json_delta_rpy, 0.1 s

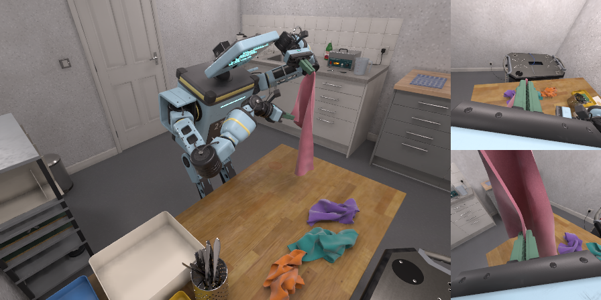R 417 87 1172, 42 81 -41, 89 -46 0, 4. L 445 158 1362, 85 -30 -42, -33 -94 0, 3. Base. Camera 931 -813 1651, -61 58 -54, 71 71 -4

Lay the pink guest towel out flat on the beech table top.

{"right": {"position": {"x": 6.5, "y": -2.6, "z": 1.2}, "rotation": {"roll": -1.9, "pitch": -1.0, "yaw": 0.1}, "grip": 0.04}, "left": {"position": {"x": 4.3, "y": 0.0, "z": -1.3}, "rotation": {"roll": -1.8, "pitch": 1.1, "yaw": 1.1}, "grip": 0.00}}
